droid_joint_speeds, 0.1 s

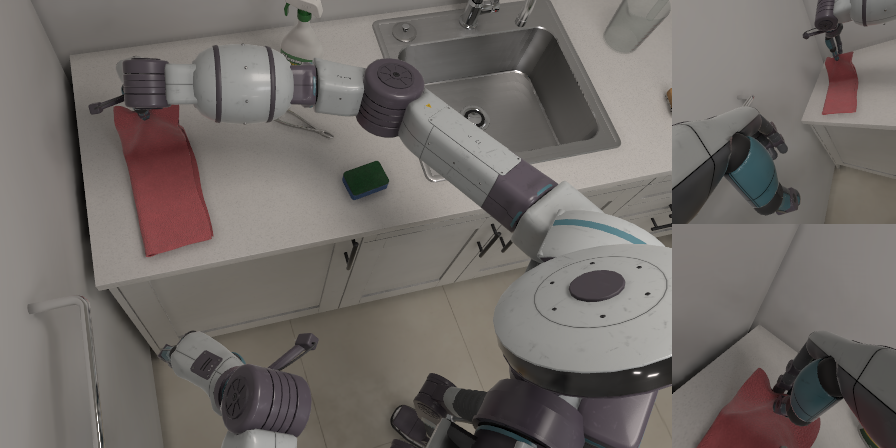R joints 104 21 -76 61 41 -87 77, 984 -157 150, 1 -1 -100, 77 -63 2, 2, tips 21 39 154, 31 61 154, 6 62 154. L joints 150 75 -106 143 79 -81 69, 500 249 306, -1 0 -100, -100 0 1, 60, tips 21 -18 153, 30 -98 155, 5 -98 154. Torso joints 490. Camera 322 365 1300, 13 -40 -91, -86 -50 10

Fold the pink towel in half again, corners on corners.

[-0.04, 0.12, -0.05, 0.74, -0.25, -0.36, 0.45, 1.00, 0.000, 0.000, 0.000, 0.000, 0.000, 0.000, 0.000, 0.000, 0.000, 0.00, -0.01, 0.00, 0.01, 0.00, -0.01, 0.01, 0.49, 0.000, 0.000, 0.000, 0.000, 0.000, 0.000, 0.000, 0.000, 0.000, 0.000]
